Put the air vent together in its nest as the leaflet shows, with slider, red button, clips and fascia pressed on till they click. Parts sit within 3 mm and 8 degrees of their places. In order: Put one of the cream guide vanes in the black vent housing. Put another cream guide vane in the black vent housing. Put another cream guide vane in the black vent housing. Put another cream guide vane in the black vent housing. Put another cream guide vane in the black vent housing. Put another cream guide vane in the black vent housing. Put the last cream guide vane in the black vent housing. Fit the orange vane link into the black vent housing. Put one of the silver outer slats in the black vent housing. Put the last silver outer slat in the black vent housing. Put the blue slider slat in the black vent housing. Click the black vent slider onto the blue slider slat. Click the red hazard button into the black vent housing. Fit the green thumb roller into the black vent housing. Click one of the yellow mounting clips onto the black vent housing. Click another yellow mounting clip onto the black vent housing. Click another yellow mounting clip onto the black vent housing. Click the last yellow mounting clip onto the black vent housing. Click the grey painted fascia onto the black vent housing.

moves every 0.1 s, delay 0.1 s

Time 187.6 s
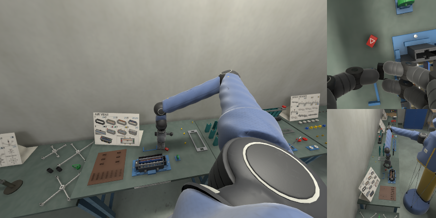C537 R492688380500600503497503400005t500485659i515512660m485512660e587557401

R462497449500487500500e447503516
R463501451500488500500e444505514
R472508462500491500500
R482510475499494500500
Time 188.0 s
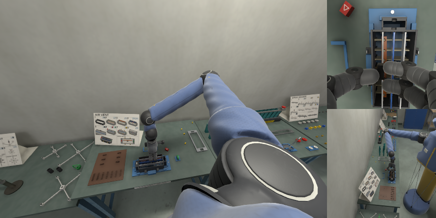C537 R478690361500600504514504401005t500485659i515512661m485512660e563560407

R492508487
hold
hold
hold
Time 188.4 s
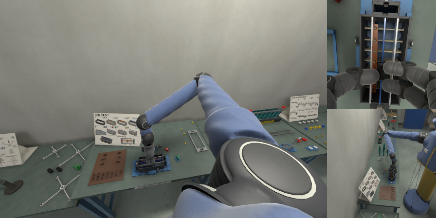C537 R476692358499600503516503401005t500485659i515512661m485512660e560562408

R499500497502499501500
R499501496503499501500
R500500497503500501500
R500499498
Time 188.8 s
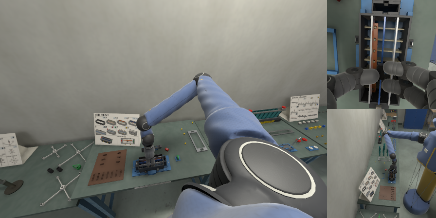C537 R476693358498600506517506402005t500485659i515512661m485512660e559563408

hold
hold
R500499499
R500500499500500499500
R500502499500501499500
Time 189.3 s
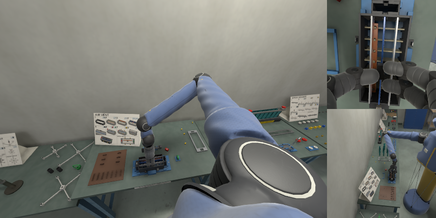C537 R476693358498600506517506402005t500485659i515512661m485512660e558563408

R500503499
R501504499
R500503499
R500503498
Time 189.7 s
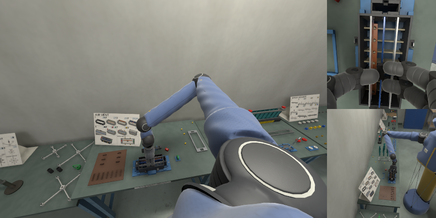C537 R476695358499600506516506401005t500485659i515512661m485512660e558565408

hold
R500500498
R500499499
hold
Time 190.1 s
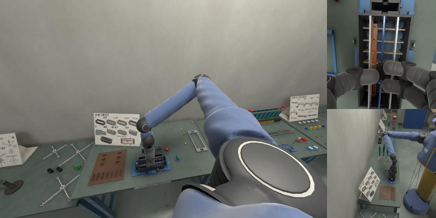C537 R476695358499600506516506401005t500485659i515512661m485512660e558565408

hold
hold
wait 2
R500501498
R500502498
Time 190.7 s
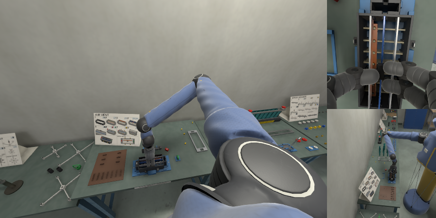C537 R476695358499600506516506401005t500485659i515512661m485512660e558565408

R500504499
R500505499
hold
hold
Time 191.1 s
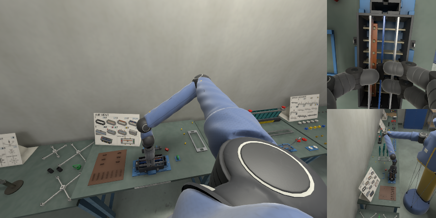C537 R476696358499600506516506401005t500485659i515512660m485512660e558565408

R500501499t500507496i500495498m500496498
R500499499t500501500i500499500m500500501
Rt500498500i500501500m500502500
R501497499500501500500t500497500i500503500m500503500
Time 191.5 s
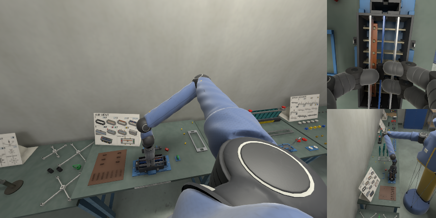C537 R476696358499600506516506401005t500484659i515512660m485512660e558565408

R505488503499503500500t500495500i500505500m500505500
R511480511498507499500t500492500i500510500m500509500
R524485525496515499500t500494500
R536497538493523500500t500497500e569491485
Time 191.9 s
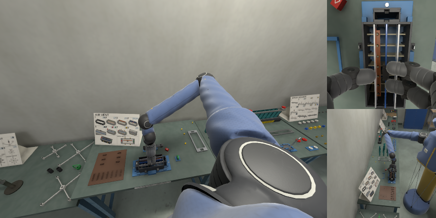C537 R481690364500600503504503400021t500477659i515520660m485520660e569562406

R542510544492526501500i500502500
R542517545492526502500
R540524543493525502500
R537527539494523502500
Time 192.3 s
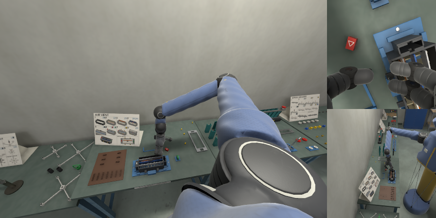C537 R498698383497600491467491406023t500476659i515522660m485522660e595562398

R528525530496518502500e529504486
R520520521498513502500
R510511510
hold
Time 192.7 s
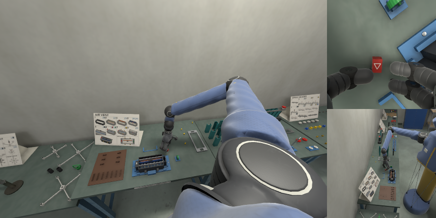C537 R507707392493599487449485415023t500476659i515522660m485522660e604564393

R500498499501500500500
hold
R499500498
R499506498
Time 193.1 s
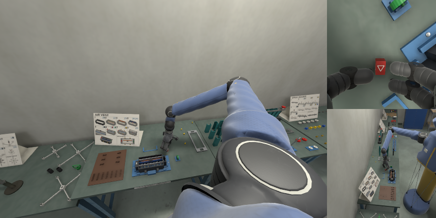C537 R507707393493599488449486415023t500476659i515522660m485522660e604564393

R499512499
R499513500
R499510499
R500505498
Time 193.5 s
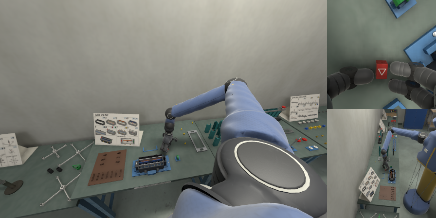C537 R507712393493599488450486415023t500476659i515522660m485522660e602566394

hold
R500498499
hold
hold
hold
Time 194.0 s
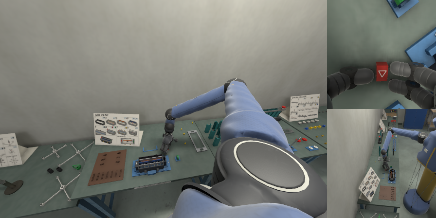C537 R507713393493599488450486415023t500476659i515522660m485522660e602566394

Rt500506500i500495500m500495500
hold
Ri500495500m500495500
Rt500503500i500495500m500495500
Rt500503500i500495500m500495500
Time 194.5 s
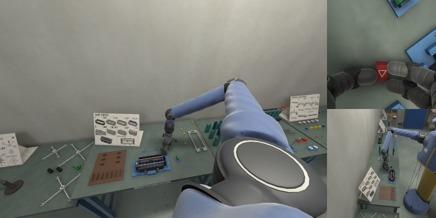C537 R507713393493599488450486415012t500482659i515517660m485517660e602566394

Rt500499500i500499500m500499500
Rt500503497i500497498m500497498
Rt500508494i500493495m500493495
Rt500511493i500491495m500491495
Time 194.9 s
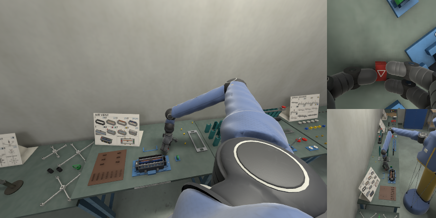C537 R507713393493599488450486415012t500482659i515516660m485516660e602566394

Ri500491495
Rt500512493i500490495m500490495
hold
hold
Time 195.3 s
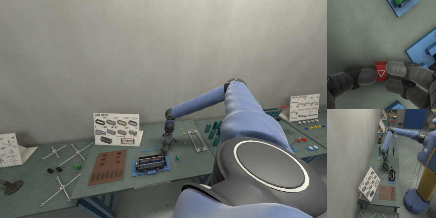C537 R507713393493599488450486415012t500482659i515516660m485516660e602566394

R496487496500501500500
R490473492500504500500
R477464484500509500500
R467462475500514500500e487491507
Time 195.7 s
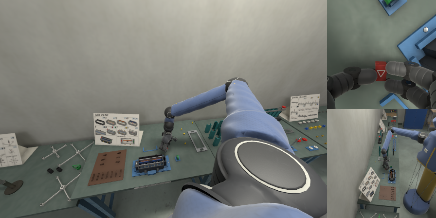C537 R502704390492599488444486418012t500482659i515516660m485516660e603564394

R458464471500518500500
R453467468500520500500
R451474466500521499500
R450479465499521500500e456500516
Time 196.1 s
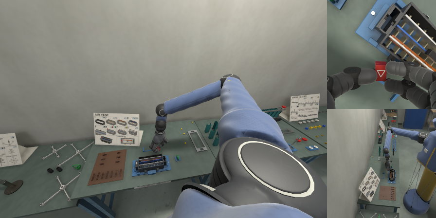C537 R484690377490599492423487437012t500482659i515516660m485516660e590562400

R450481464499522500500e451499516
R450481465500522500500e447500515
R449482464500522500500e443501514
R450485465500521500500e440503511
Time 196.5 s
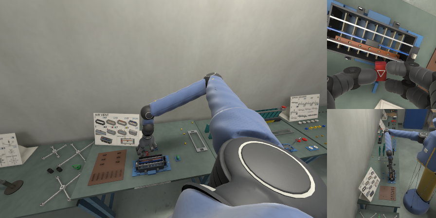C537 R463683363488599495407487465012t500482659i515516660m485516660e566562407

R460499472500517500500e448508506
R472517479500512500500e462517502
R486528489500507501500e482520499
R496528495
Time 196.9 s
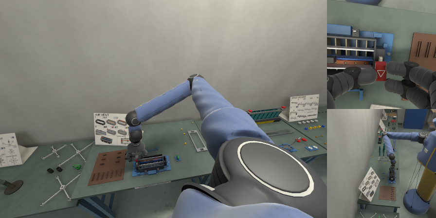C537 R450689354488599498402487483012t500482659i515516660m485516660e548567409

R501517499
R501506498
R500499499
R500498499500500500500
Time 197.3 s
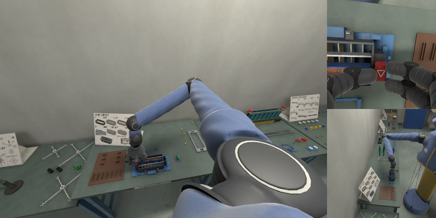C537 R450694354487599498402486483012t500482659i515516660m485516660e548570408

hold
R500499499
R499501498501500499500
R498502498502500497500
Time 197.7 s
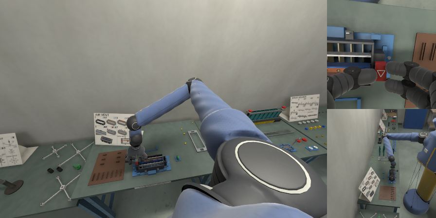C537 R450694354487599498402487483012t500482659i515516660m485516660e547571408

R498503498
R499503498
R501504498
R501504498
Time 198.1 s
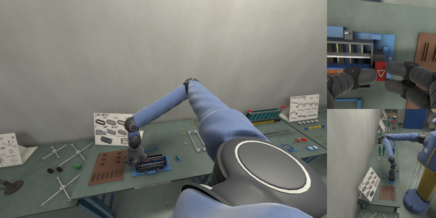C537 R450696354489599499402489483012t500482659i515516660m485516660e544571408

R500505499
R500504498
R500502498
R500499499
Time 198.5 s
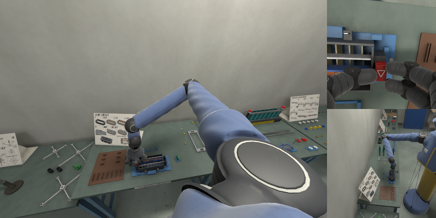C537 R450697354489599499402489483012t500482659i515516660m485516660e544573408

hold
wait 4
R500501498
R500502498
R500504498
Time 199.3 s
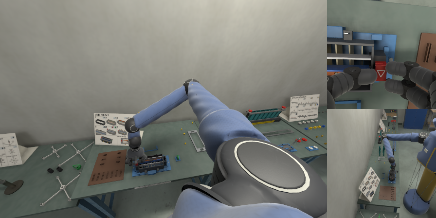C537 R450697354489599499402489483012t500482659i515516660m485516660e544573408

R500505498
hold
R500504499
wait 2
R500501499t500506497i500495498m500495498
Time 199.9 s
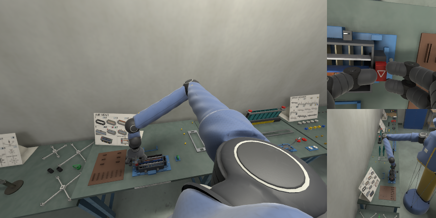C537 R450698354489599499402489483012t500482658i515516660m485516660e544573408

R500499499t500500501i500499500m500499500
Rt500498500i500501500m500501500
R500496499t500497500i500503500m500503500
R502486499t500495500i500505500m500505500
R508477499i500505500m500505500
